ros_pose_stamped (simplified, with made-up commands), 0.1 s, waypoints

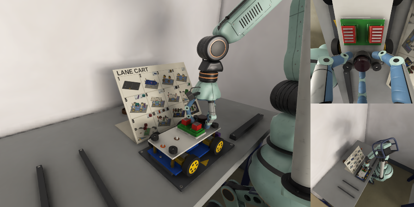R 178 210 95, 1 0 -100, 87 -50 0, 54, tips 0 -35 146, 30 18 147, -30 18 147. Base. Camera -94 667 360, 71 -60 -37, -64 -76 0
pose: {position: {x: 0.1784, y: 0.2103, z: 0.0952}, orientation: {x: -0.866, y: -0.500, z: -0.003, w: 0.000}}
gripper: {position: 0.0542}
thumb: {thumb_x: 0.0000, thumb_y: -0.0347, thumb_z: 0.1461}
index: {index_x: 0.0304, index_y: 0.0180, index_z: 0.1467}
middle: {middle_x: -0.0304, middle_y: 0.0176, middle_z: 0.1466}
base: {forward: 0.0000, left: 0.0000, turn_left: 0.000}

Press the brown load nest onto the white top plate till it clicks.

pose: {position: {x: 0.1861, y: 0.2038, z: 0.1352}, orientation: {x: -0.866, y: -0.500, z: -0.004, w: 0.000}}
gripper: {position: 0.0545}
thumb: {thumb_x: 0.0000, thumb_y: -0.0356, thumb_z: 0.1456}
index: {index_x: 0.0305, index_y: 0.0180, index_z: 0.1467}
middle: {middle_x: -0.0303, middle_y: 0.0179, middle_z: 0.1463}
base: {forward: 0.0000, left: 0.0003, turn_left: 0.000}
